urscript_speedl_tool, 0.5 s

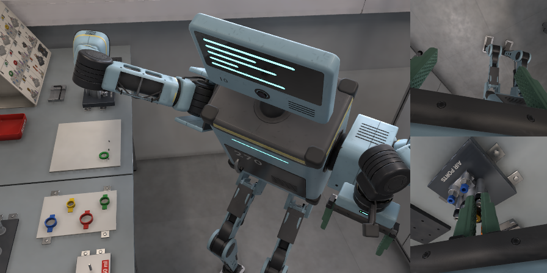R -393 864 1267, -14 98 16, -37 10 -92, 9. L 340 707 484, 0 100 0, -85 0 53, 110. Base. Camera 951, 2 66 75, 100 -3 0

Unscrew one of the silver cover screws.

speedl(in_tool([-0.002, 0.008, 0.000, 0.00, 0.01, 1.82]), a=5) # right
rq_move(200) # right
speedl(in_tool([0.000, 0.000, 0.000, 0.00, 0.00, 0.00]), a=5) # left
rq_move(0) # left
set_base([0.000, 0.000, 0.000])
